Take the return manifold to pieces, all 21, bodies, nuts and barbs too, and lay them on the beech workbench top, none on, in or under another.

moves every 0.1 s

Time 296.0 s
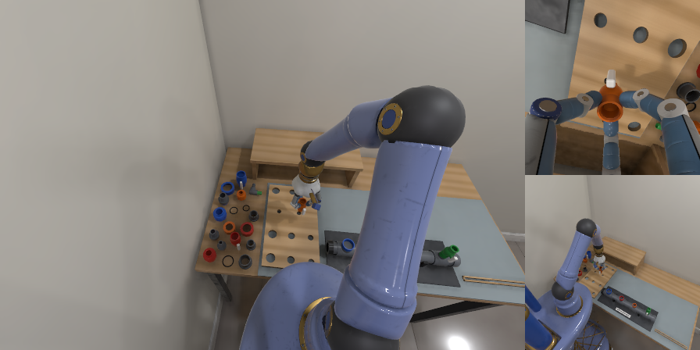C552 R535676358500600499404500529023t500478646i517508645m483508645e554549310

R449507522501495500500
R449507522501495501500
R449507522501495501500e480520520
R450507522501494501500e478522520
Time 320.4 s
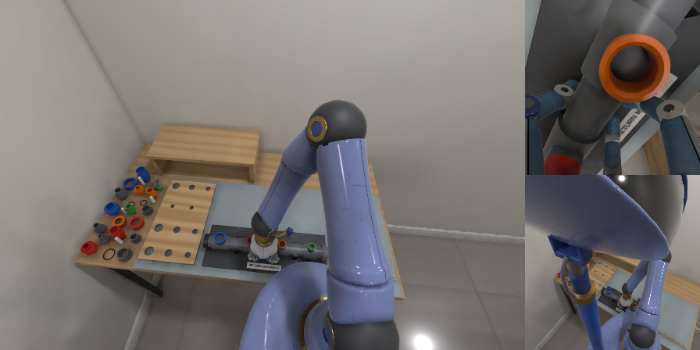C552 R504702318500600500490500400039t500453647i516509647m485509647e533563325

Ri496497500m504497500
Ri496497500m505498500
Ri495498500m505498500
Ri495498500m505498500
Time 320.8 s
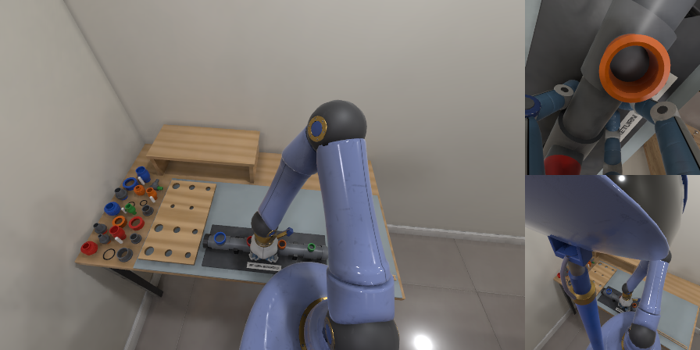C552 R504702318500600500490500400031t500453647i511506647m490506647e533563325

Ri495498500m505497500
Ri495497500m505497500
Ri495497500m505497500
Rt500503500i497498498m504498498
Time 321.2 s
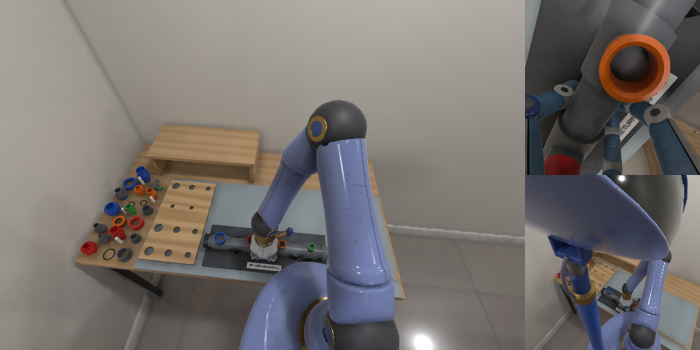C552 R504702318500600500490500400025t500453647i507504648m494503648e533563325

Rt500513497i486492489m515492489
Rt500525494i474486478m526486478
Rt500531490i468484470m531484469
Ri469487473m530486472
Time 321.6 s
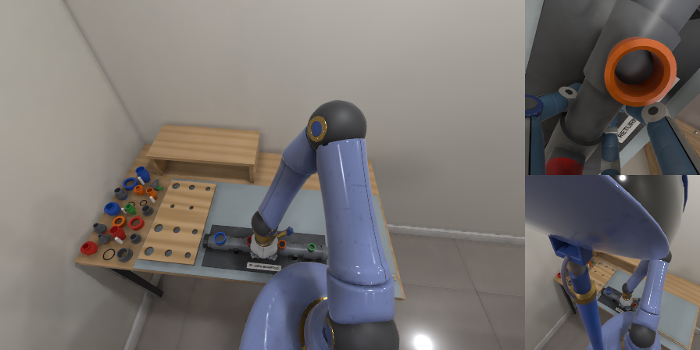C552 R504702319500600500491500400017t500460646i506497644m496498644e533564325

Rt500528490i468487473m532486472
Rm531486473
hold
hold
Rm532486472
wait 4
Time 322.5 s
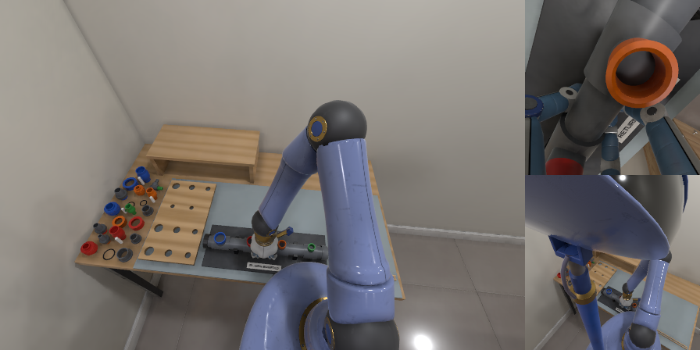C552 R504702319500600500491500400017t500460645i505497644m496498644e533564325

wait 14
R499497498
R499495498
R500493498
R500490498
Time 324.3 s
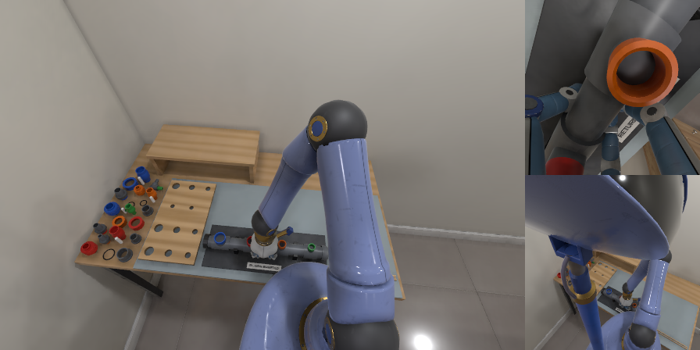C552 R504702318500600499491499400017t500460645i505497644m496499645e533563324

R499487498
R499484498i468487472m532485471
R500480499i468486471
R501477501t500526491m532483470
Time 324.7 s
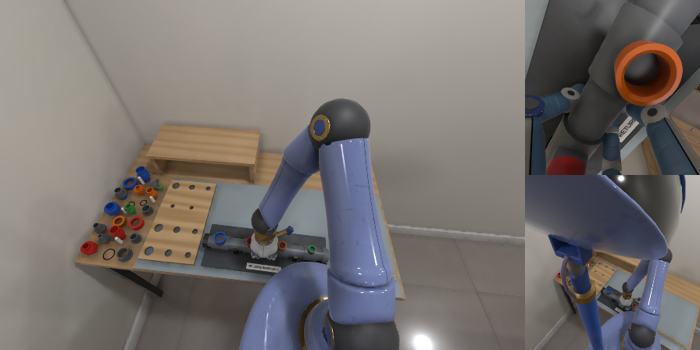C552 R504700318500600498491498400016t500462646i505500645m496501646e534562323

R502476503
R503464504
R504464506
R505484506
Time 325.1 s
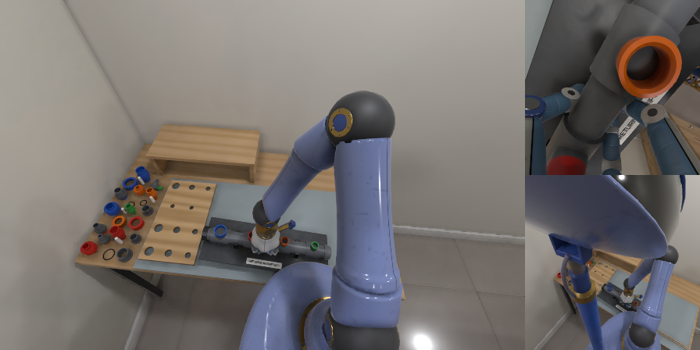C552 R505691320500600498490498401016t500461646i505500646m496500646e540555318

R504496504
R501495503502500500500
R500478500
hold
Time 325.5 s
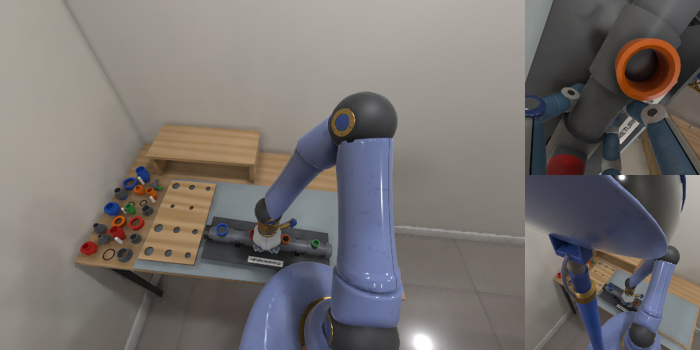C552 R506692321500600497490497401016t500461646i505500646m496501646e541556319

hold
hold
R504489504
R511488507
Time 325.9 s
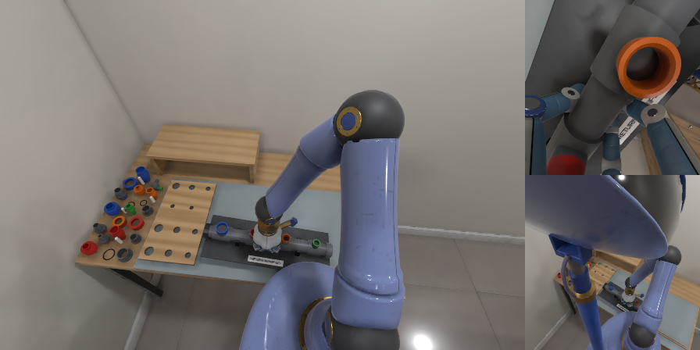C552 R507691321499600498490497400016t500461646i505501646m496501646e542555318

R518488513
R523487517
R528486521
R533486523
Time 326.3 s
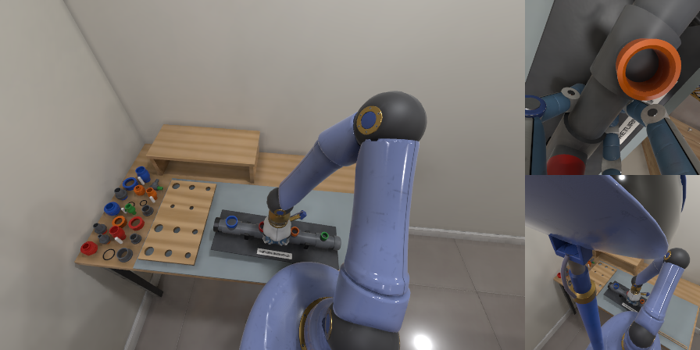C552 R514691326500600497490497401016t500461646i505500646m496501646e552556318

R536487526
R536487526503500499500
R536488527i468484470
R535488527
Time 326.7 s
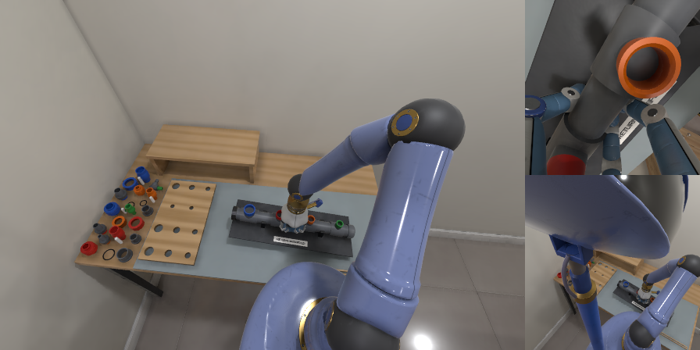C552 R528690337499600497490497401016t500461646i505500646m496501646e565558316

R534488529
R531487531
R526487534
R522487537
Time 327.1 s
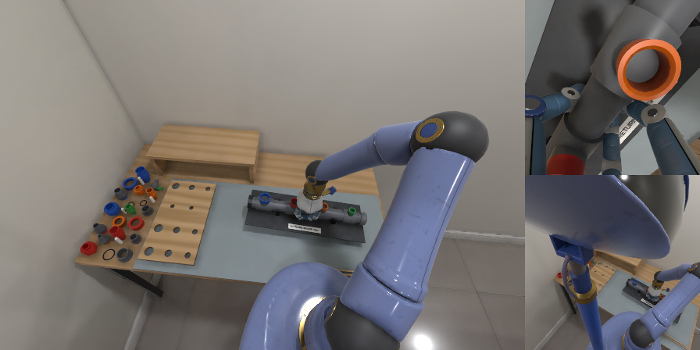C552 R542691350499600497490497401016t500461646i505501646m496501646e576563316

R517487541504500499500
R513487542
R508487543
R505487543
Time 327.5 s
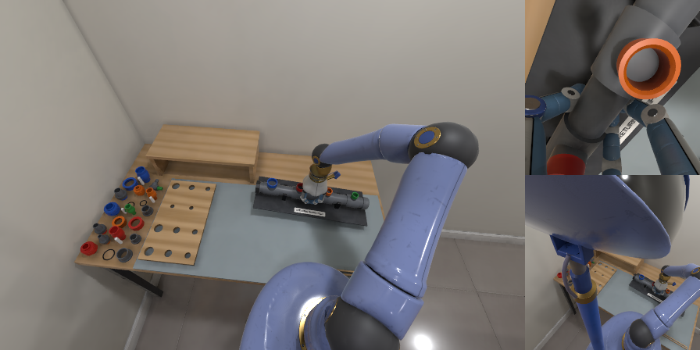C552 R549691369499600497490497401016t500461646i505501646m496501646e580572320

R504487544t500527490
R504486544
R504486544
R504486545
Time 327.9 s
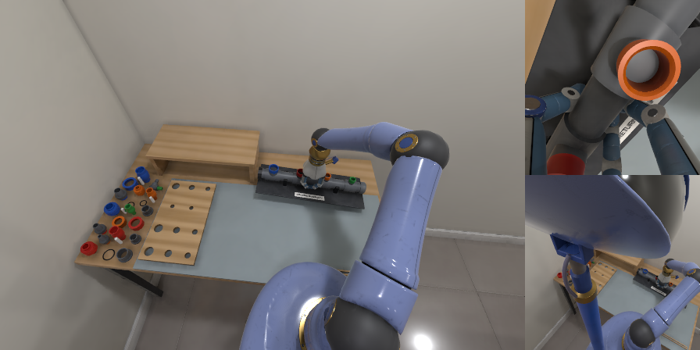C552 R551691387499600496491496401016t500461646i505501646m496501646e578582327

R503485545
R503485545
R504487542
R504504537
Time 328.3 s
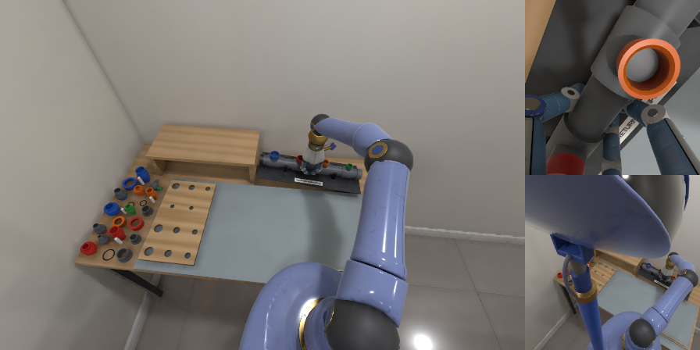C552 R552691403499600496491496400016t500461646i505501646m496501646e570596334

R503511526
R502513515
R501493507
R501492503
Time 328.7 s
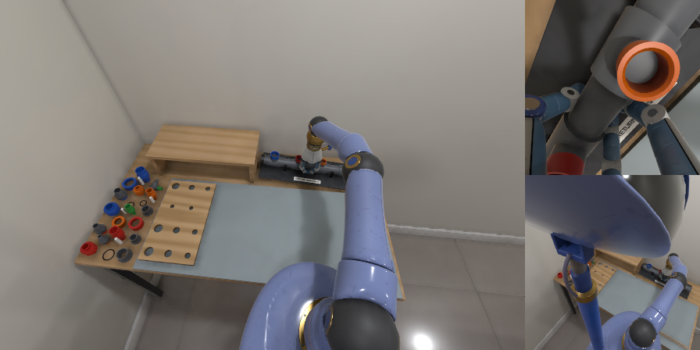C552 R553700412499600496491496400017t500461647i505501646m495501646e564609337

R501495502
R501501501
R500495501
R500490500
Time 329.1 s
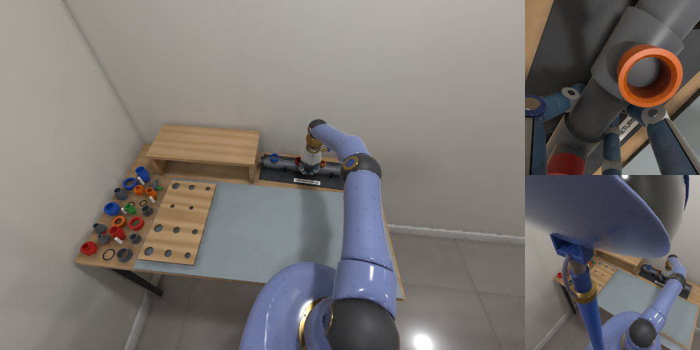C552 R553703413500600498491498400016t500461646i505501646m495501646e563611338

hold
hold
R500502500t500514496i482490487m519490487
Rt500501500i499500500m501500500
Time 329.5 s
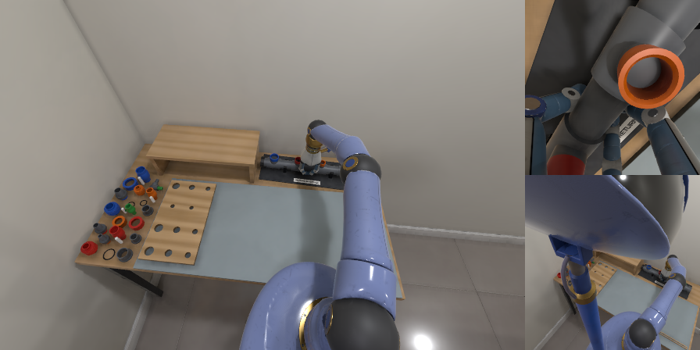C552 R553704414500600500491500400017t500462646i505501646m495502646e563611339

Rt500498500i501500500m499500500
Rt500498500i501500499
Rt500498500i501500499m499499499
R500501499t500497500i501500499m498499499
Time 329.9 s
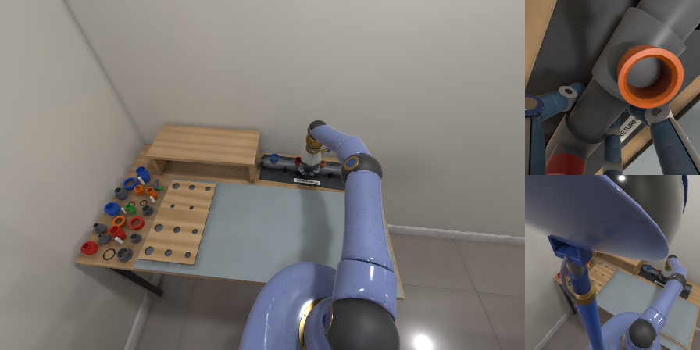C552 R553704414500600500491500400022t500459646i508504647m494504647e564611339

Rt500492500i511506499m488505499
Rt500487500i523513498m476512498
Rt500483500i536520497m464519497
Rt500483500i535520497m461522495
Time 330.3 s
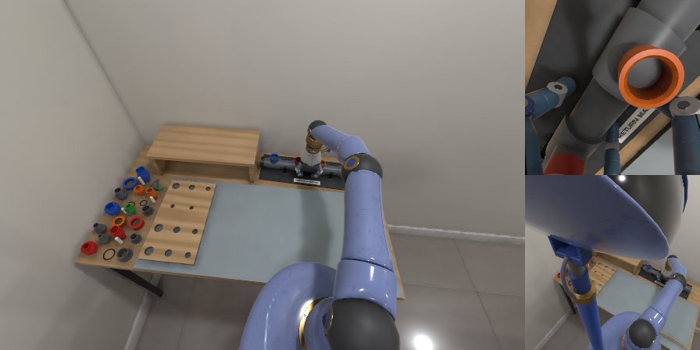C552 R553704414500600501491500400060t500446647i526515645m474514645e564611339

Rt500489500i518511500m480512500
Rt500497500i505503502m495504502
Rt500502500i498499502
Rt500504500m504498502
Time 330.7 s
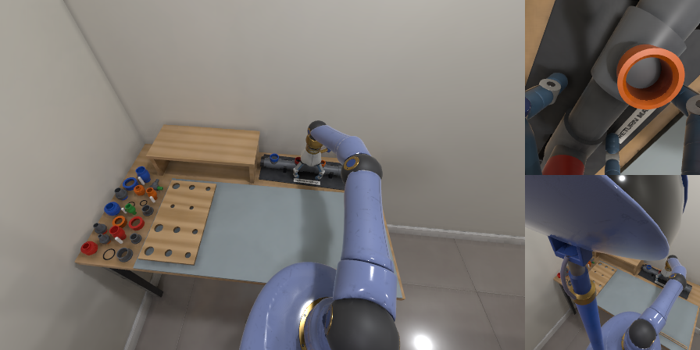C552 R553704414500600500491500400094t500437647i544525646m455526646e564611339

Rt500504500i498499501
Rt500504500
Rt500504500
Rt500505500
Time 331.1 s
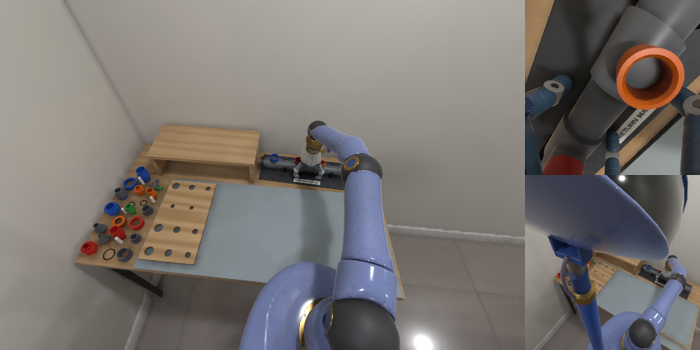C552 R553704414500600500491500400088t500442647i543524647m457525647e564611339

Rt500505500
Rt500505500
Rt500505500
Rt500504500
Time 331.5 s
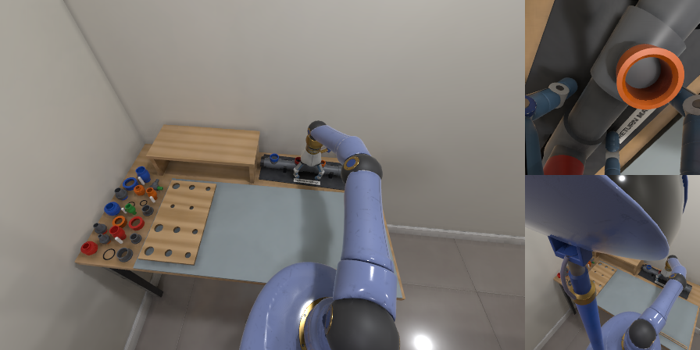C552 R553704414500600500491500400084t500449647i542524647m457525647e564611339

Rt500503500
hold
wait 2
R500488500
R500476500e506486498
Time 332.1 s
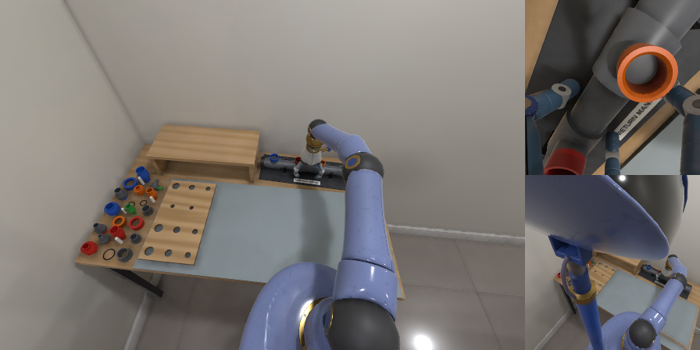C552 R553701414500600500491500400082t500451647i542524647m457525647e564610339

R500462500
R500454499
R499449496
R499449491t500497500i503502500m498501500
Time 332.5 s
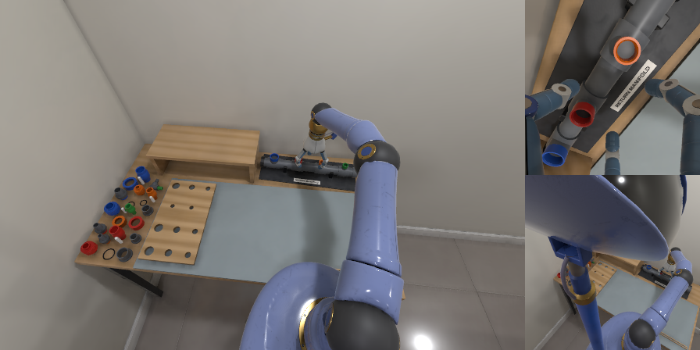C552 R553684413500600501491501400082t500451647i542524647m457525647e567597336

R497455480t500492500i507504500m493504500
R496463468t500492500i508504500m493504500
R495471458t500494500
R494477454e519458471
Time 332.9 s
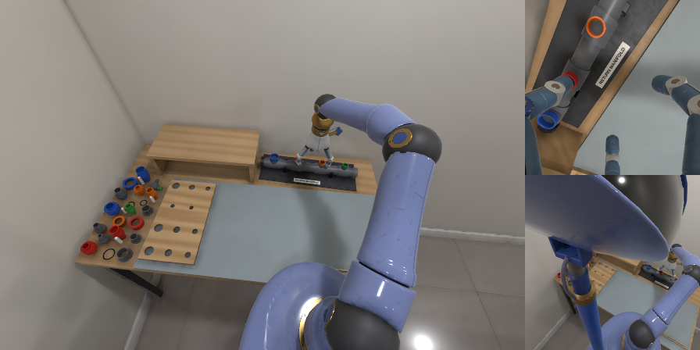C552 R551667399500600501491501400098t500443647i550528647m451528647e573578327

R493479452e516461470
R493480452
R493481453
R494482456
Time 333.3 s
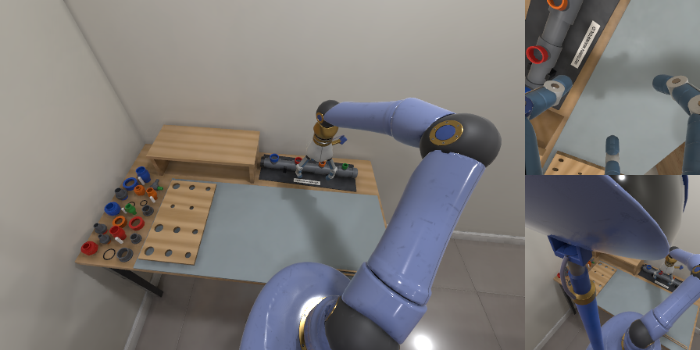C552 R549661382500600501491501400099t500442647i550528647m450529647e578562314

R495486465
R497490475
R498495487
R500498495
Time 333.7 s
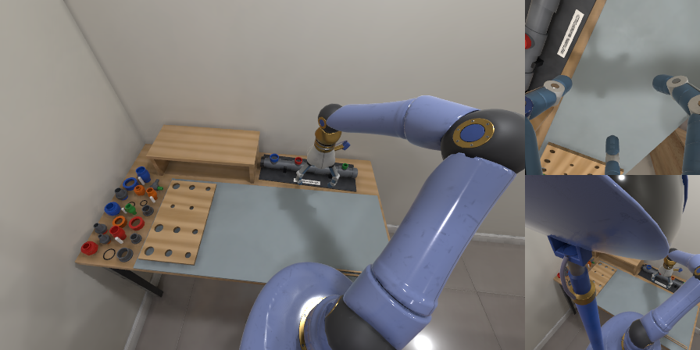C552 R548656370500600501490501400099t500442647i550528647m450529647e578554306

hold
hold
hold
hold
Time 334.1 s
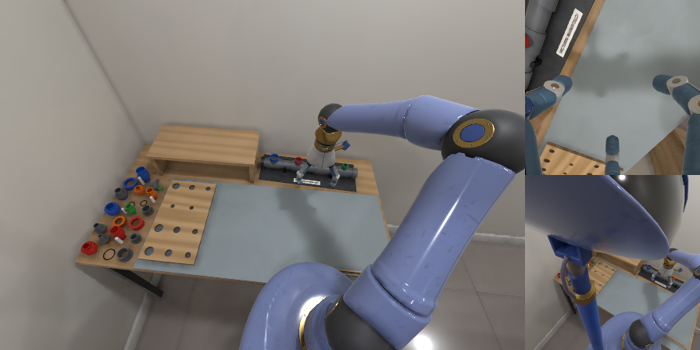C552 R548656370500600500490500400099t500442647i550528647m450529647e578554306

hold
hold
hold
hold
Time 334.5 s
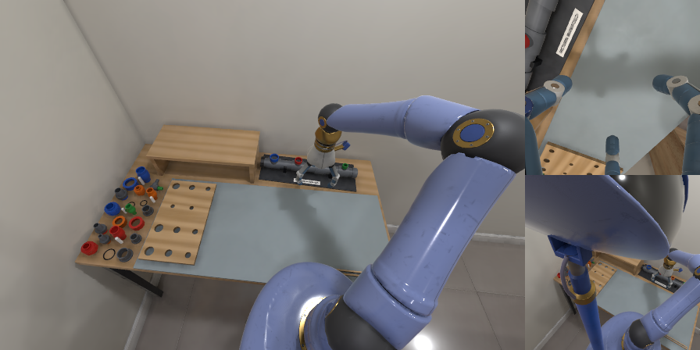C552 R548656370500600500491500400099t500442647i550528647m450529647e578554306

done
